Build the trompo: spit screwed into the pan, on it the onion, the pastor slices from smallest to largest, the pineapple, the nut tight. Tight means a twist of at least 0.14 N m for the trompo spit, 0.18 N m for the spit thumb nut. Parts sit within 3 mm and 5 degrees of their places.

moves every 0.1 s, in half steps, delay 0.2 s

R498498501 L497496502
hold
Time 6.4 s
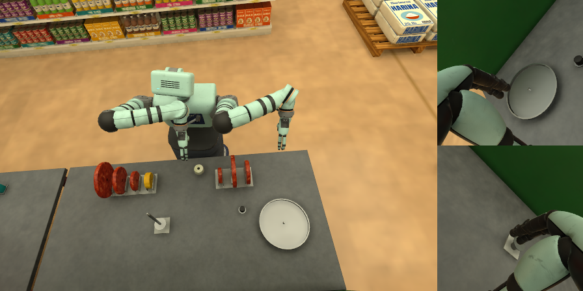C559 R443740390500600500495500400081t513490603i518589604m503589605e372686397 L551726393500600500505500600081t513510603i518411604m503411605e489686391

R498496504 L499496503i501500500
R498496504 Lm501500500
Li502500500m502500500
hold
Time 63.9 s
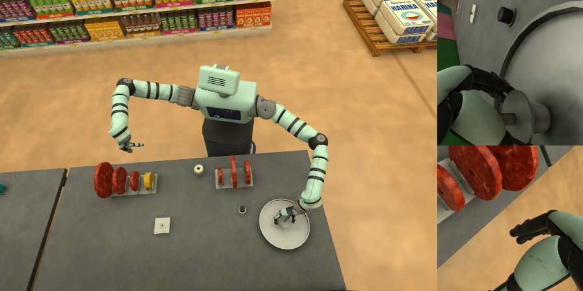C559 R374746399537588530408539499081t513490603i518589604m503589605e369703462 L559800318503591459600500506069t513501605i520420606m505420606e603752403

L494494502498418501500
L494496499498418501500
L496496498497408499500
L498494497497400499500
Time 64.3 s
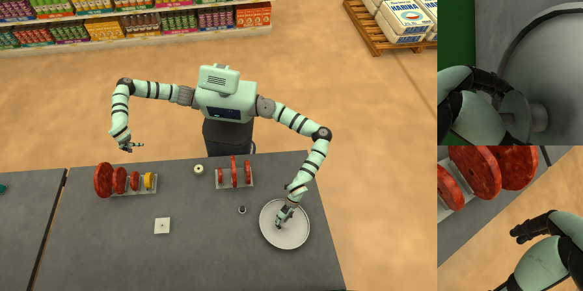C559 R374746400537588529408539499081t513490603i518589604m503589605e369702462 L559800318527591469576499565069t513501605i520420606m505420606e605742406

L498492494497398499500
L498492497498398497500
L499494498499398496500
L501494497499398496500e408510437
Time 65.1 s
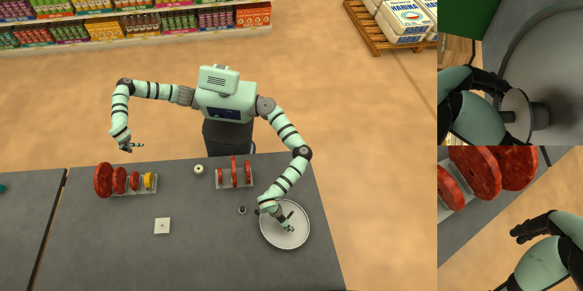C559 R374746399537588529408539499081t513490603i518589604m503589605e369702462 L559800318532591526438499579069t513501605i520420606m505420606e580748385

L502494503501436497500
L502494506501462497500t500496500i500503500m500504500
L500494507499484498500t500495500
Li500503500m500504500
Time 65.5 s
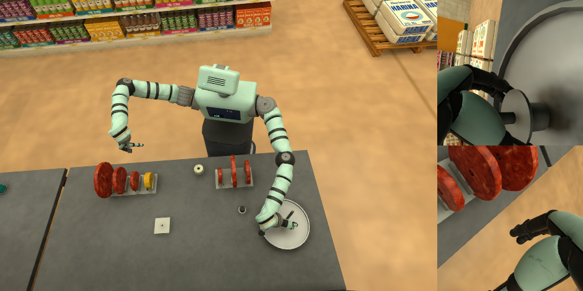C559 R374746399537588529408539499081t513490603i518589604m503589605e369702462 L559800318513591540405500532069t513501605i520420606m505420606e559749378

Lt500496500i500503500m500504500
Lt500496500i500503500m500505500
Lt500496500i500503500m500505500
Lt500496500i500503500m500500499
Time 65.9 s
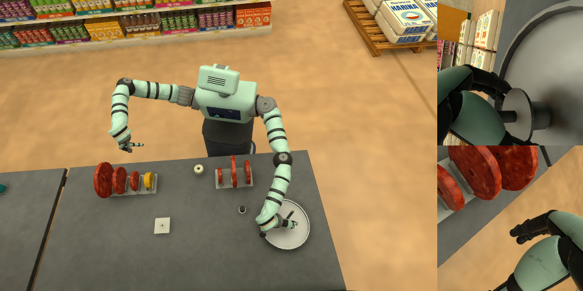C559 R374746399537588529408539499081t513490603i518589604m503589605e369702462 L559800318512591540404500528058t513496605i520424606m505425606e556749378

Lt500496500i500503500
L501496504t500501500i500503500
Lt500497500i500500499m500503500
Lt500491500i500502500m500506500
Lt501485499i500505500m500508500
hold
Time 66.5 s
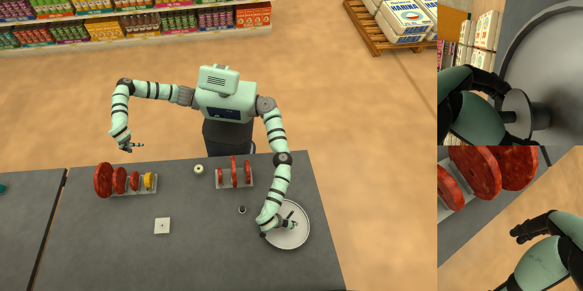C559 R374746399537588529408539499081t513490603i518589604m503589605e369702462 L559800318512591540404500529054t513493605i520427605m505426605e556749378

Lt501486499i500506500m500509499
hold
L501496504500510500500
L501494504500526500500
L499494506500550500500
L499496506500572500500
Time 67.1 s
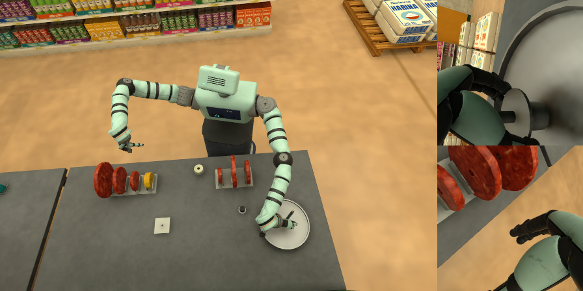C559 R374746399537588529408539499081t513490603i518589604m503589605e369702462 L559800318514591540405500532051t513491605i520429605m505427605e558749378

L499496506500584500500
L497494507501588502500
L499496506501588502500
L499496506500590500500e574492544
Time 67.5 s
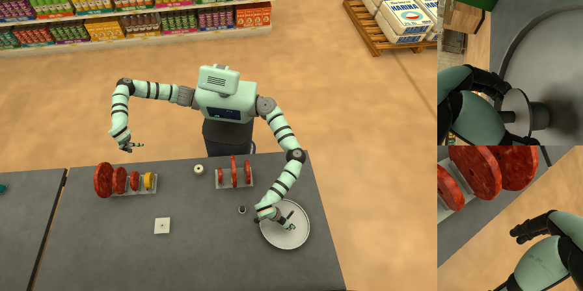C559 R374746399537588529408539499081t513490603i518589604m503589605e369702462 L559800318532591528432501573051t513491605i520429605m505427605e575749383

L499494506498590501500
L499494506499590503500
L500494507501590502500
L500496507501588502500
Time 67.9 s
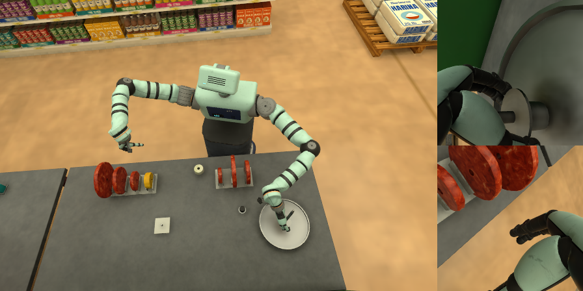C559 R374746399537588529408539499081t513490603i518589604m503589605e369702462 L559800318543590503494500600050t514491605i520429605m505427606e592747393

L499496506501590502500
L502494506499590503500
L502494503499586503500
L501492502498582501500
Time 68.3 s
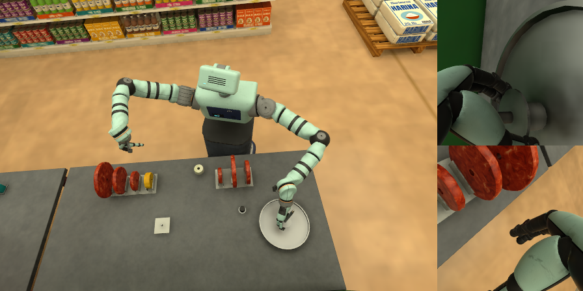C559 R374746399537588529408539499081t513490603i518589604m503589605e369702462 L559801318535591477559498581048t513490605i520431605m505428605e603744403

L501492502498582501500e497540495
L501492502498584501500t499487498i499503500
L499492503499572503500
L498492504499552503500m501506499
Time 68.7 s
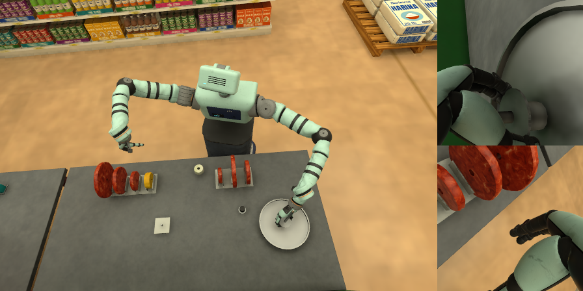C559 R374746399537588529408539499081t513490603i518589604m503589605e369702462 L560801318514591461595499530048t514490605i520431605m505429605e606746406

L496492505498530501500t499494500i500501500m500503500
Lt500500501i501500500m499500500
Lt500501500i500499500m499499500
Lt500501500i500498500m500498500
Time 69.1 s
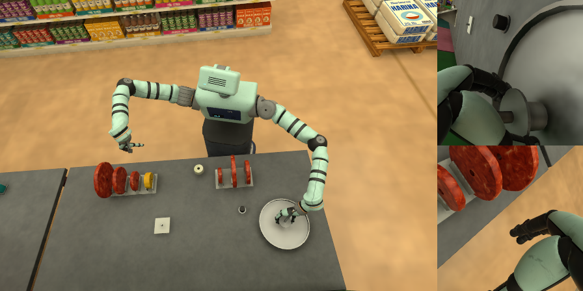C559 R374746399537588529408539499081t513490603i518589604m503589605e369703462 L560801318495591458599500490048t514491604i520431605m506429606e602753402

Li499497500m500498500
Lt500501500i500496500m500497500
Lt499507500i500492500m500492500
Lt498508500i500493500m500494500
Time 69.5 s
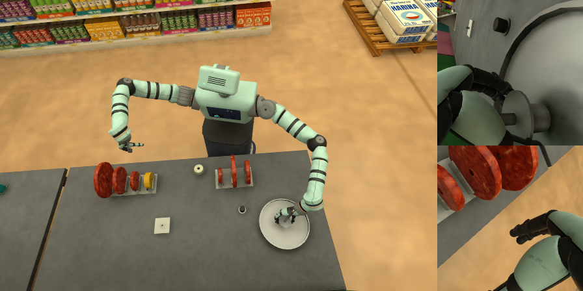C559 R374746399537588529408539499081t513490603i518589604m503589605e369703462 L559800318495590458599500489055t515495605i521429606m505426606e602753402

L499496503
Lt499501500
L499498503500490500500
L499498503500476500500
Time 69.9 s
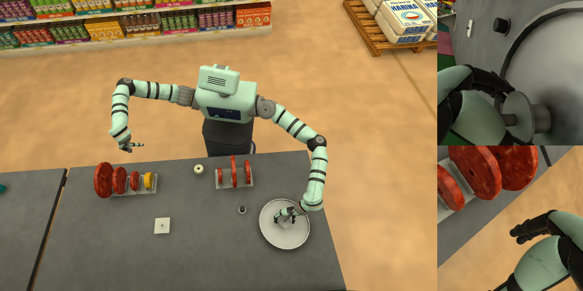C559 R374746399537588529408539499081t513490603i518589604m503589605e369703462 L559800318495591458599500489070t513502605i520421606m505420606e602753402

L499496503502450499500
L498496501502422499500
L497496502499412498500
L494494502498416501500
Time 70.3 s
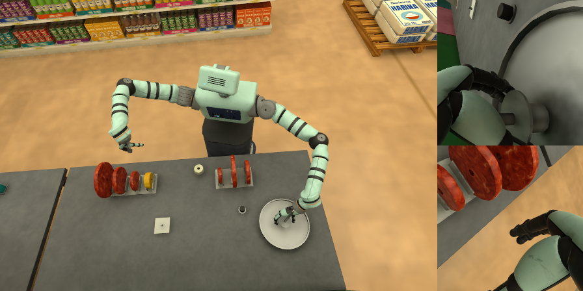C559 R374746399537588529408539499081t513490603i518589604m503589605e369703462 L559800318505591459599500510069t513502605i520420606m505420606e604750404

L493494500498418501500
L494496499499410498500
L498496497497402499500
L499494496496398498500e449518448
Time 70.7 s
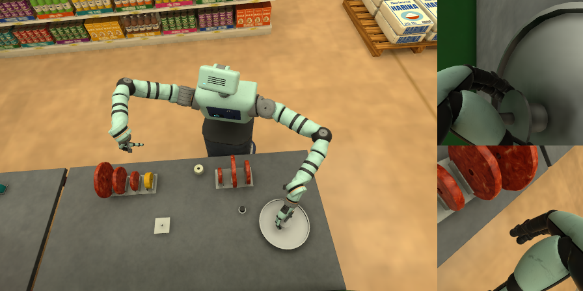C559 R374746399537588529408539499081t513490603i518589604m503589605e369703462 L559800318529591471573499568069t513502605i520420606m505420606e605743405

L498492497498398497500
L498492497499398498500
L501494497501398497500
L501496497501398497500
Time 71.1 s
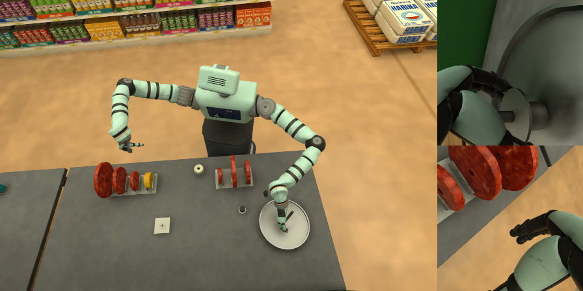C559 R374746399537588529408539499081t513490603i518589604m503589605e369703462 L559800318541591498506500600069t513502605i520420606m505420606e595747395

L502496499499400496500e396502448
L502494499502402496500
L501492502501408497500
L501494504501432497500
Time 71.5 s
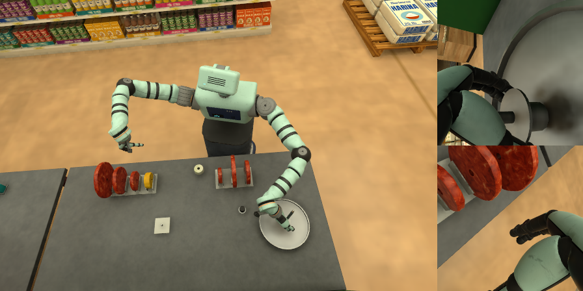C559 R374746399537588529408539499081t513490603i518589604m503589605e369703462 L559801318531591527434500575069t513502605i520420606m505420606e576749383

L501494504501458497500t500498500i500503500m500502500
L501496504500480500500t500496500i500504500m500504500
L502496506500494500500i500504500
Lt499497500i500504500m500504500
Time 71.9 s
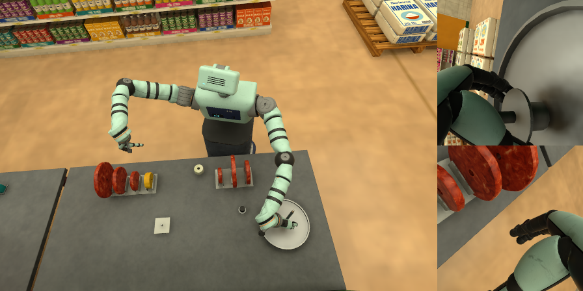C559 R374746399537588529408539499081t513490603i518589604m503589605e369702462 L559800318513591540405500531068t513501605i520421606m505420606e557749378

Lt499497500i500504500m500504500
Lt500497500i500504500m500505500
Li500504500m501505500
Lt500497500i500499500m501500500
Lt500497500m500499499
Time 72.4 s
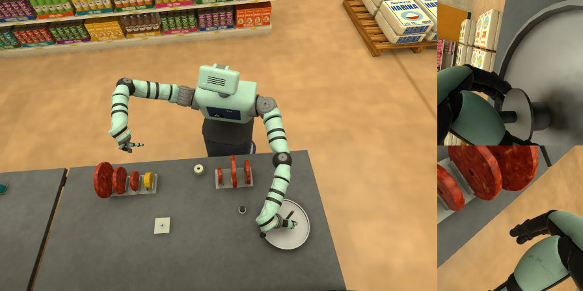C559 R374746399537588529408539499081t513490603i518589604m503589605e369702462 L559800318512591541404500528056t513495605i520428605m505427606e556749378

Lt500497500
Lt500499500i500502500m500502499
Lt500495500i499505500m500506500
Lt500489499i499507499m500508499
Lt500488499i499506500m500508499
Lt501487499i500507500m500509499
L501494504500504500500t501487499m500509499
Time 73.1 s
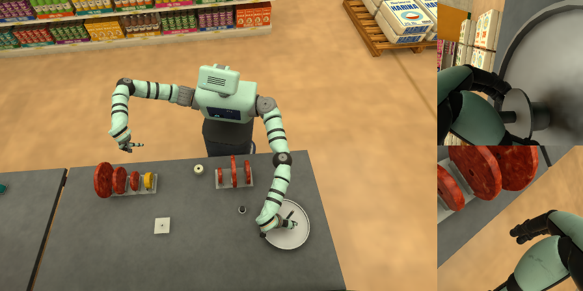C559 R374746399537588529408539499081t513490603i518589604m503589605e369702462 L559800318512591541404500528052t513493605i520429605m505427605e556749378

L501494504500516500500
L499494506498532501500
L496494505498556501500
L496494505500576500500
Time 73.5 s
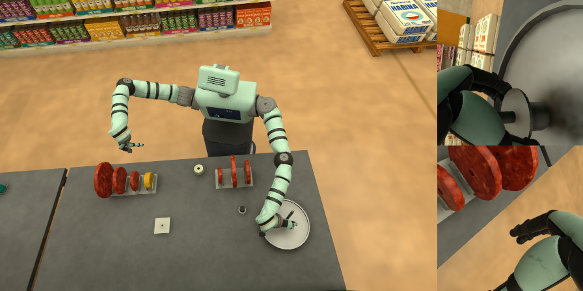C559 R374746399537588529408539499081t513490603i518589604m503589605e369702462 L559800318514590540406500534050t513492605i520430605m505428605e559749378

L497494507500584500500
L497494507500588500500
L497494507500588500500
L497494507500588500500
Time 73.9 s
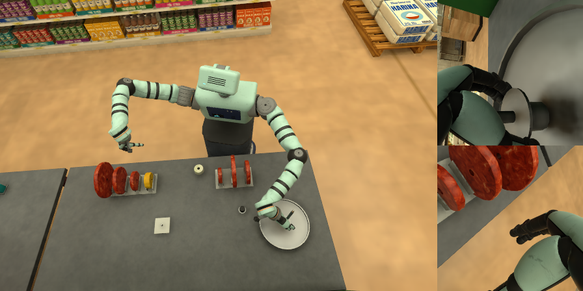C559 R374746399537588529408539499081t513490603i518589604m503589605e369702462 L559800318533591527436500577050t513492605i520430605m505428605e576749384

L497494507501588502500
L500494507501588502500
L500494507499588503500e556480549
L500496507501588502500
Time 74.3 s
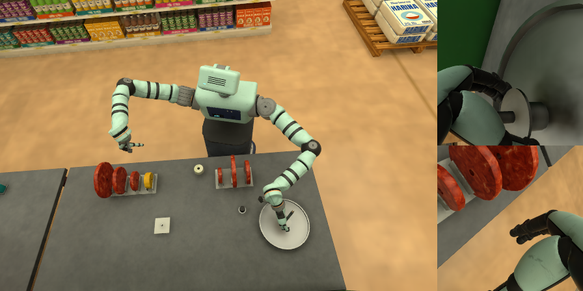C559 R374746399537588529408539499081t513490603i518589604m503589605e369702462 L559800318543590501499500600050t513492605i520430605m505428606e593748394

L500496507501590502500
L500494507501588502500
L502494506499584503500
L502494503499582503500e502526503
